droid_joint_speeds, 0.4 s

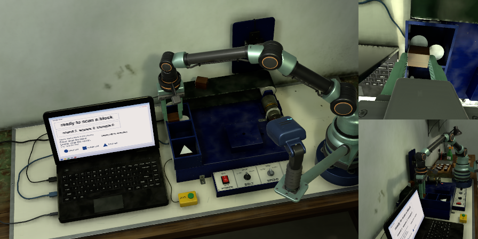R joints -24 52 55 74 69, 507 223 69, 0 0 -100, -71 -70 0, 37. Camera -322 1237 1482, 42 -53 -74, -82 -58 -5

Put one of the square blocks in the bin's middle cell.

[0.00, -0.09, -0.08, 0.16, 0.00, 0.99]
